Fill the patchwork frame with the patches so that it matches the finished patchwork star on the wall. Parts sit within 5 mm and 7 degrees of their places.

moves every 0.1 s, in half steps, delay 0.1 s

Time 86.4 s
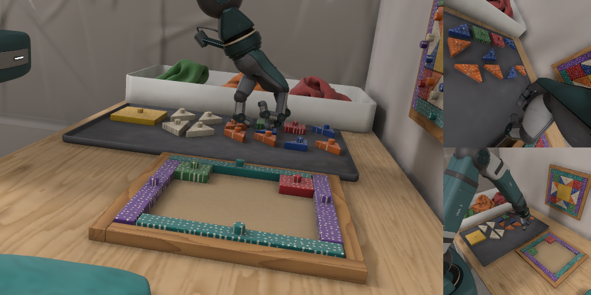C517 R523546444494598481593512535011t517528607i518566608m506543574e442425433

R534506641499472499500
R529510639499472499500
R523508636499474499500
R519508638499474499500
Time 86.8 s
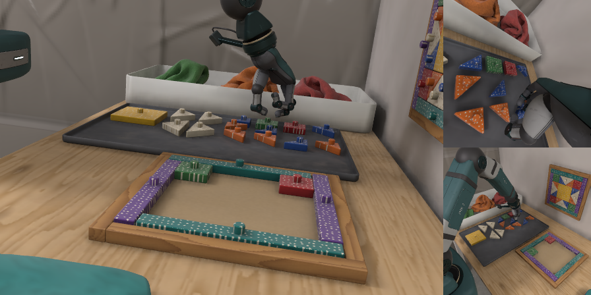C517 R531547471499598478584513553011t517528607i518566608m506543574e447432445

R515510632500476497500
R507518603500482497500
R501522565500488497500
R497514533
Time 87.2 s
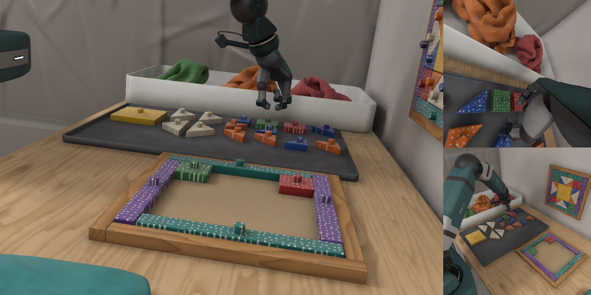C517 R535549496503597477574513566011t517528607i518566608m506543574e450440456

R498504511500498500500
hold
hold
R499514504
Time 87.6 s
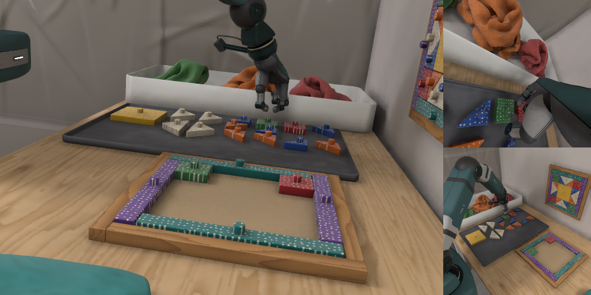C517 R534551499504597477572513568011t517528607i518566608m506543574e451442458

R499526504
R499528501
R501518499
R500510497
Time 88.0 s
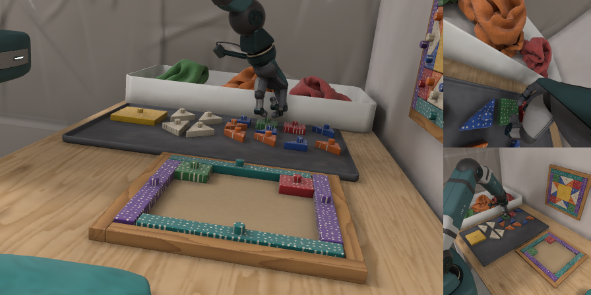C517 R534555500504597477572513568011t517528607i518566608m506543574e452444459

R501504499
hold
Rt500505500i500495500
hold
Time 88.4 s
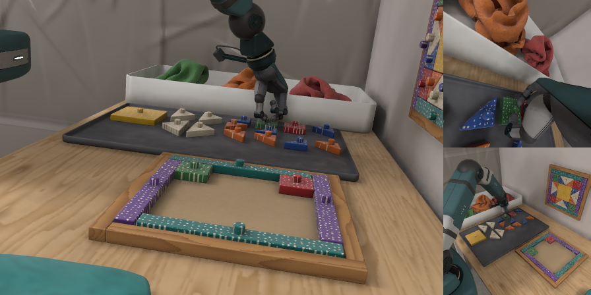C517 R534556500504597477572513568011t517528607i518565608m506543574e453445459

Ri500495500
Ri500495500
Rt500501500i500495500
Rt501502500i501495500
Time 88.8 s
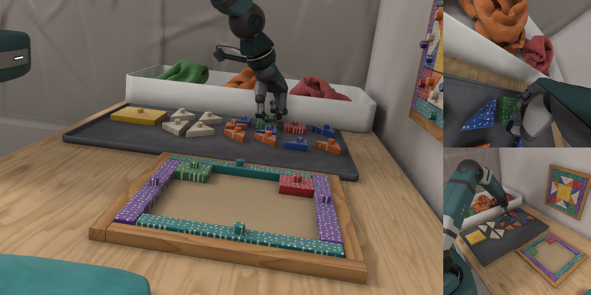C517 R534556500504597477572513568003t517533607i518559608m506543574e453445459

Rt501500500i500499500
Rt500500499i500498499m500500499
Ri500498498m500500497
Rt500502499i501497499
Rm500500497
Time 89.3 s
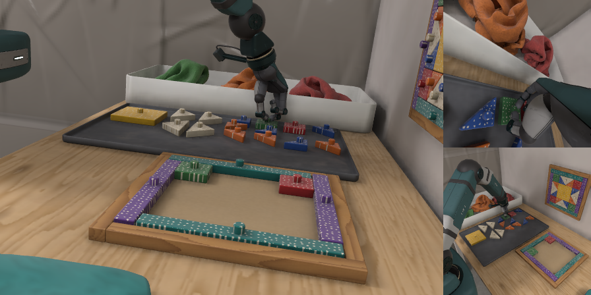C517 R534556500504597477572513568002t518533606i518557608m506543572e452445459

hold
R499498501m500500498
R499492501t500502499
R499486501
